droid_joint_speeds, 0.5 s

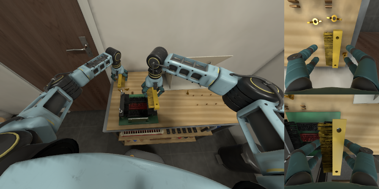R joints 84 11 -85 86 -96 93 -31, 456 24 172, -1 1 -100, 26 -97 -1, 50, tips 18 -33 131, 19 33 131, -19 33 131, -19 -33 131. L joints 64 33 -62 60 60 -83 -54, 620 287 79, 14 4 -99, -25 97 0, 69, tips 19 43 131, 19 -43 131, -19 -43 131, -19 43 131. Torso joints 681. Base. Head 11 54. Camera 126 16 611, 57 11 -81, 20 -98 0

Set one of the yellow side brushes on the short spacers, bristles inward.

[-0.03, 0.00, -0.02, -0.01, -0.03, -0.03, -0.01, 0.68, 0.000, 0.000, 0.000, 0.000, 0.000, 0.000, 0.000, 0.000, 0.000, 0.000, 0.000, 0.000, 0.00, 0.00, 0.00, 0.00, 0.00, 0.00, 0.00, 0.38, 0.000, 0.000, 0.000, 0.000, 0.000, 0.000, 0.000, 0.000, 0.000, 0.000, 0.000, 0.000, 0.000, 0.000, 0.000, 0.000, 0.00, 0.00]
